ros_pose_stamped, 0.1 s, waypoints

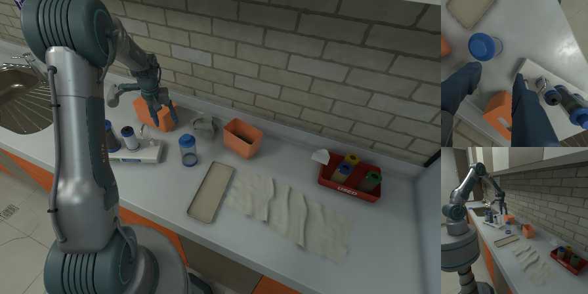R 506 304 247, 0 0 -100, -67 74 0, 58. Base. Camera 49 -263 901, 56 33 -76, 53 -85 1
pose: {position: {x: 0.5065, y: 0.3044, z: 0.2469}, orientation: {x: -0.357, y: 0.934, z: 0.001, w: 0.001}}
gripper: {position: 0.0577}
base: {forward: 0.0000, left: 0.0000, turn_left: 0.000}

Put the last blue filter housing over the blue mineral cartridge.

pose: {position: {x: 0.5190, y: 0.2637, z: 0.2390}, orientation: {x: -0.458, y: 0.889, z: 0.001, w: -0.002}}
base: {forward: 0.0000, left: -0.0001, turn_left: 0.000}
